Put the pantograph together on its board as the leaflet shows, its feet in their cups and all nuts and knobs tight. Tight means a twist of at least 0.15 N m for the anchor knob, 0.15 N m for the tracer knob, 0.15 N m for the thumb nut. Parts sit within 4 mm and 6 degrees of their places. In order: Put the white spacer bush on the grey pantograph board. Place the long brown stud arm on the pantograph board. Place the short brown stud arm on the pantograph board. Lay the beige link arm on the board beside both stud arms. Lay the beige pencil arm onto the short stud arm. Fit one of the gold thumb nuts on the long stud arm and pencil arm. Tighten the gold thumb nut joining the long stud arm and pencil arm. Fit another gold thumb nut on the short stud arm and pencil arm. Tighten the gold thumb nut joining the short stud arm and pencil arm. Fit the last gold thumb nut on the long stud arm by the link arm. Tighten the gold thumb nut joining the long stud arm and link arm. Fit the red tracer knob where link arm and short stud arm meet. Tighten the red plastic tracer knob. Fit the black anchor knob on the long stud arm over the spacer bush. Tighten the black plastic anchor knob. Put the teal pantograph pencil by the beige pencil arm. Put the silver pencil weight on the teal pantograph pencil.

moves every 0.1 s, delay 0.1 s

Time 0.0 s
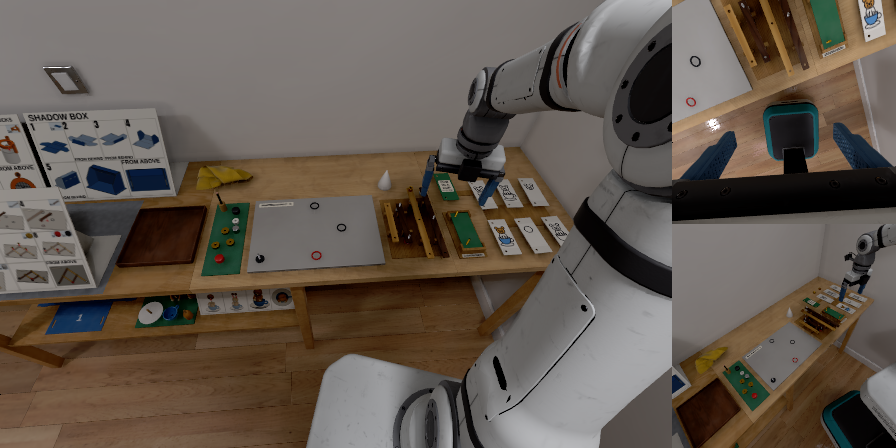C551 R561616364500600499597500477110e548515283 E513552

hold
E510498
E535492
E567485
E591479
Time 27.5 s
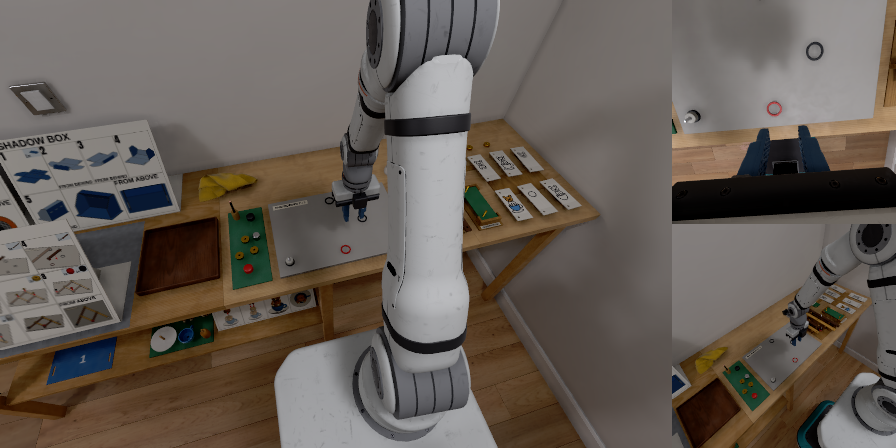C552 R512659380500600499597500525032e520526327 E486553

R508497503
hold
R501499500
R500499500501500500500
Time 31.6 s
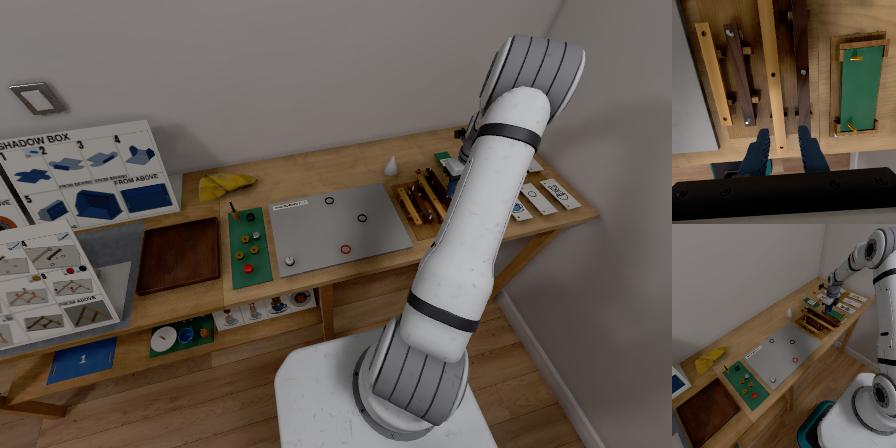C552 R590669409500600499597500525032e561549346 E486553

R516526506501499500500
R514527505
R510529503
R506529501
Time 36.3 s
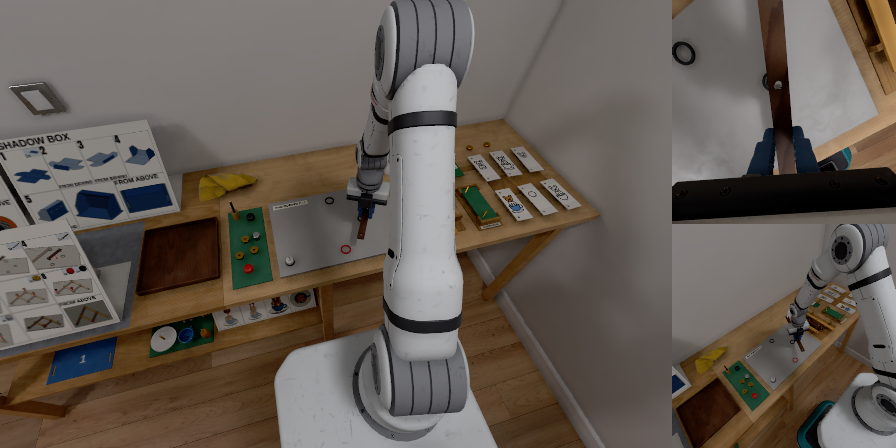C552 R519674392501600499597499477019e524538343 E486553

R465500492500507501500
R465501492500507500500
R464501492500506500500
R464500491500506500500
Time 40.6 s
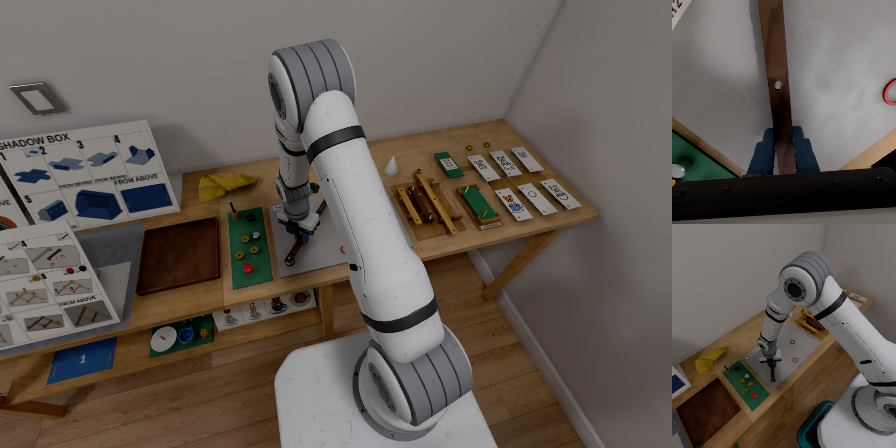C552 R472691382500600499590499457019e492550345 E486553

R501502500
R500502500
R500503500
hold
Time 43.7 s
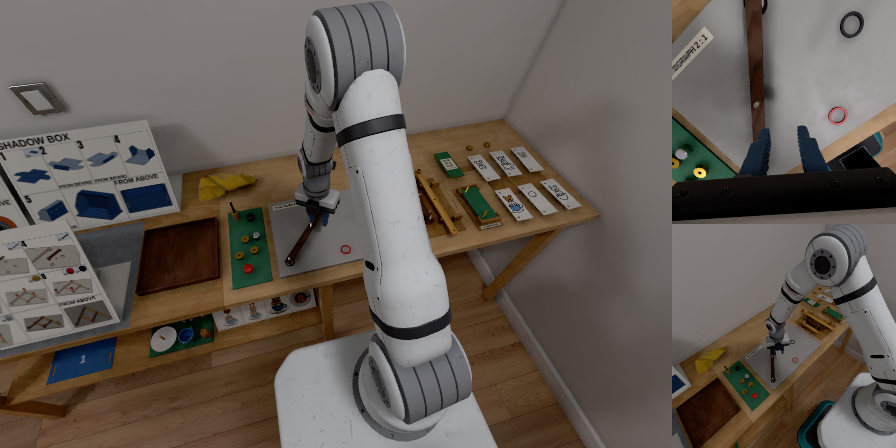C552 R488674387499600499595500469030e506538340 E486553

R538500514500491500500
R538500514500491500500
R539500514500491499500
R539500514500491499500
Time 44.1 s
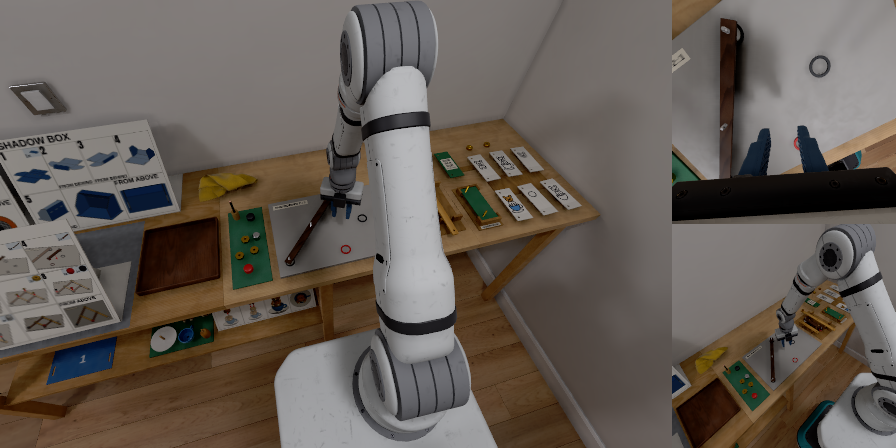C552 R504674393500600499598500482030e515539343 E486553

R538500514500491500500
R538500514500491500500
R538500514500491499500
R538500514501491499500
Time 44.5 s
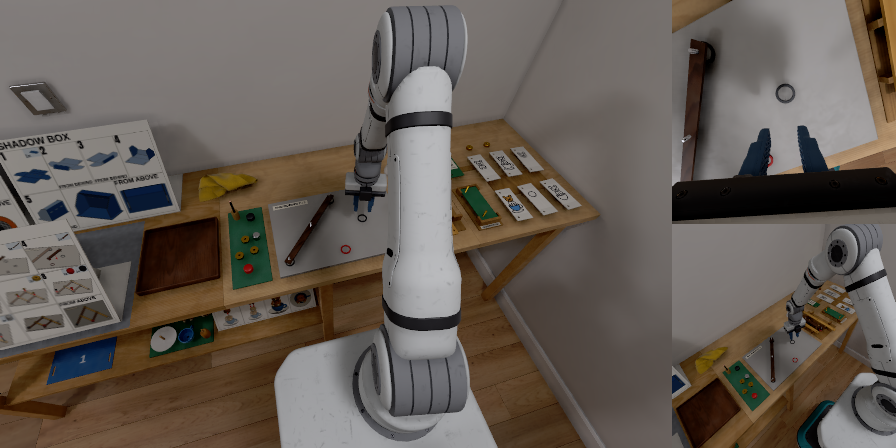C552 R521674399500600499600500495030e524541346 E486553

R538500514501491500500
R539500514500491500500
R539500515500491499500
R538500515500491499500
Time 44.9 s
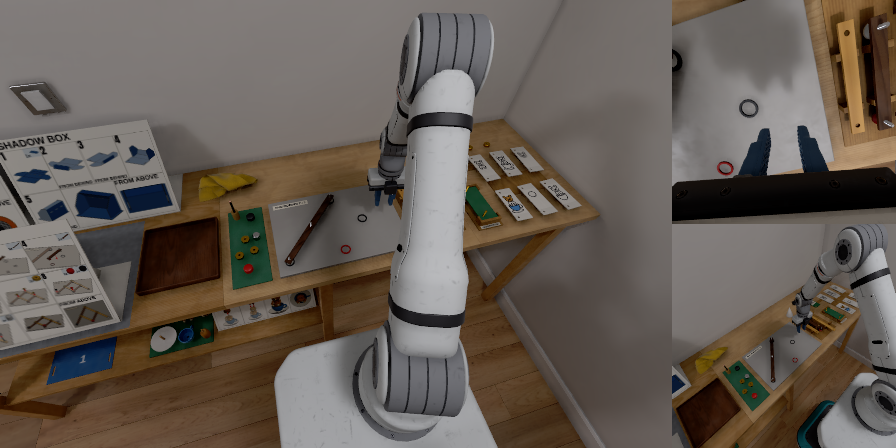C552 R537674405500600499600500509030e534543349 E486553

R538500514500492500500
R539500514500492500500
R539500514500493500500
R537501514500494499500
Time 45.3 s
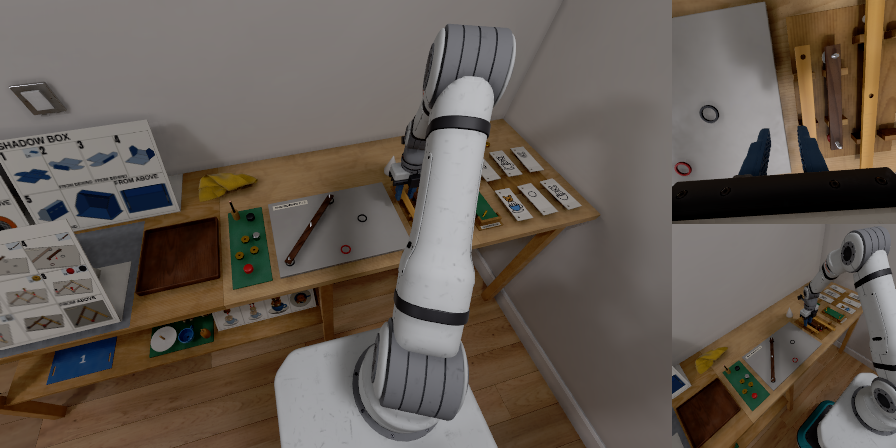C552 R554674411500600499598500522030e543548351 E486553

R535506513
R530513511
R518519506
R507520502
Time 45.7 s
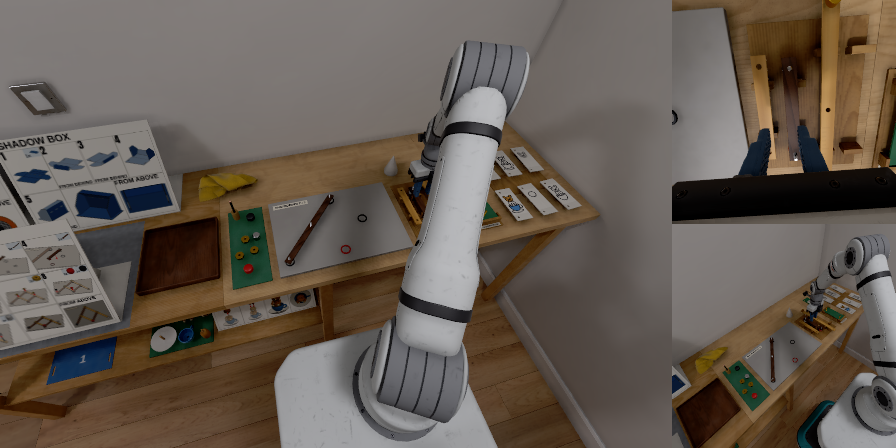C552 R568677417501600499596500527030e551554354 E486553

R501516500
R500510500
R500504500
hold
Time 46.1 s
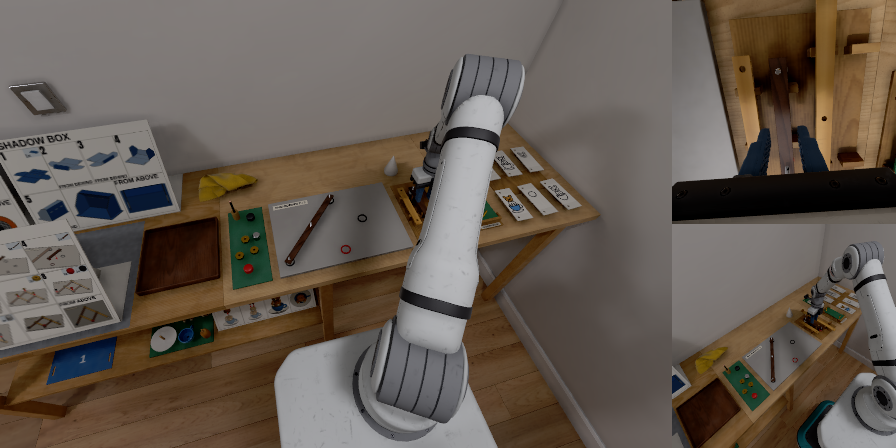C552 R570684417501600499596499527030e553559357 E486553

hold
R500502500
R500505501
R499509501
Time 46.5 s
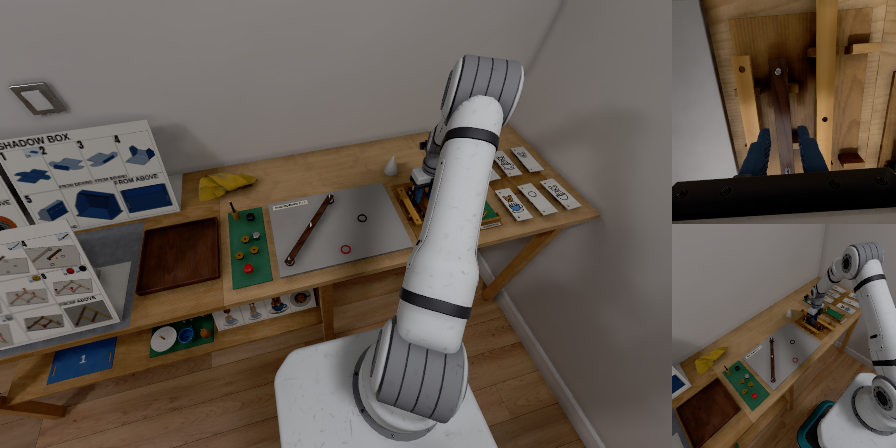C552 R570684417501600499596499527030e553559357 E486553

R499511501
R499512501
R500512501
R500510500
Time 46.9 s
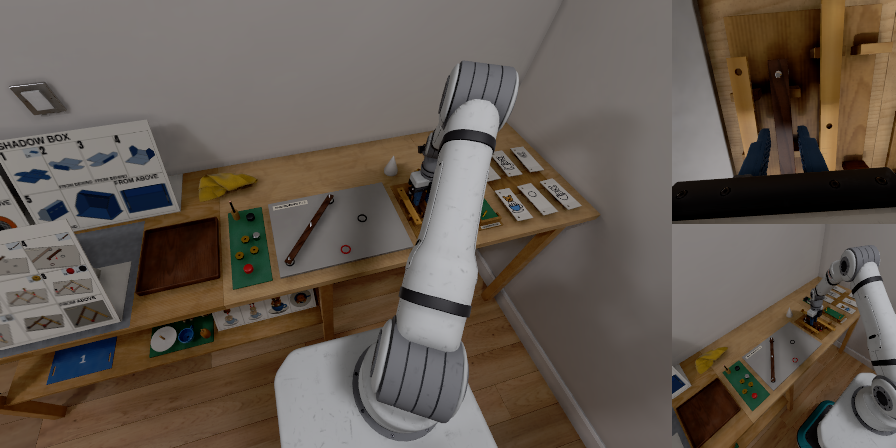C552 R570689418501600499596499527030e553562359 E486553

R500506500
hold
hold
R500500500500500500470
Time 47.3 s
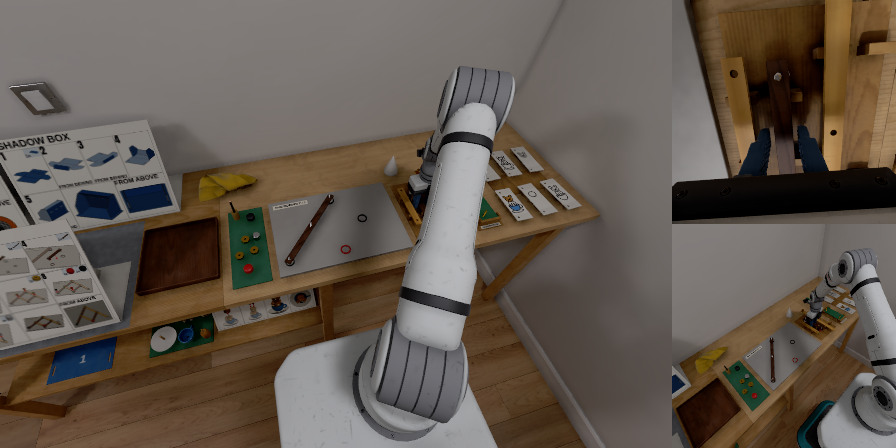C552 R570692418501600499596499527030e553564360 E486553

hold
hold
hold
hold
hold
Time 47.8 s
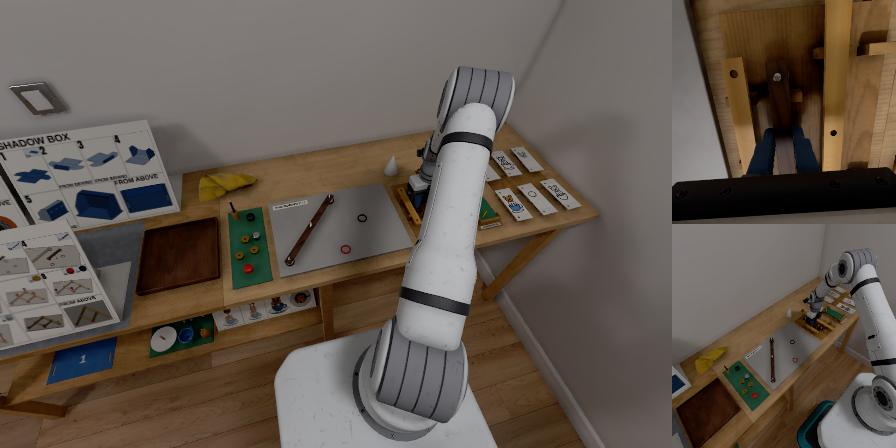C552 R570692418501600499596499527019e553564360 E486553

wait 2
R500496499
R500492499
R500486499
R499481499
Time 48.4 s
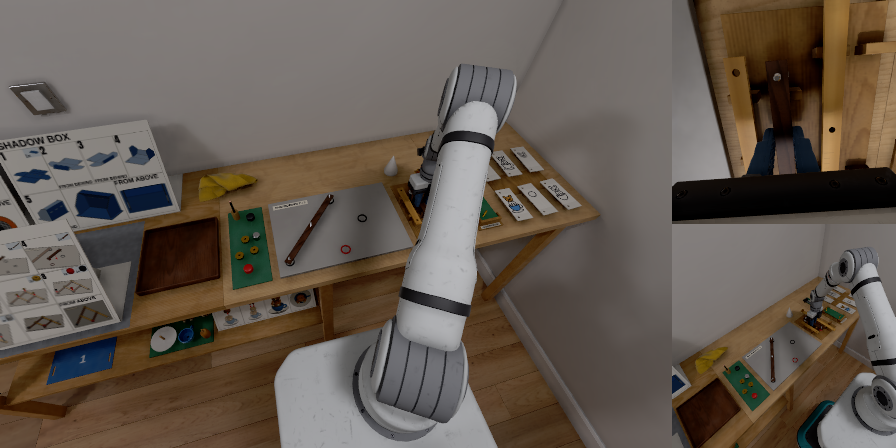C552 R570690418501600499596499527019e553563360 E486553

R496476498
R490474495500502501500
R481482491500506501500
R474492488500510500500
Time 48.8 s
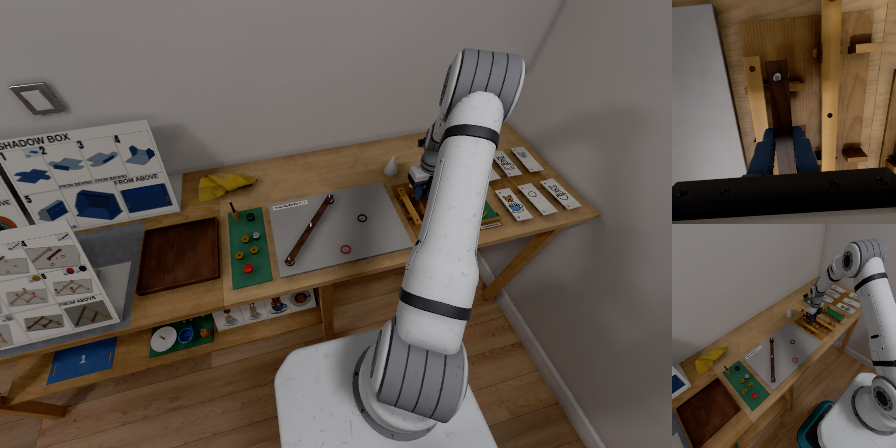C552 R567680416500600500597500525019e551556356 E486553

R471498486500511500500
R470499485500511500500
R471499485500512500500
R471499485500512500500
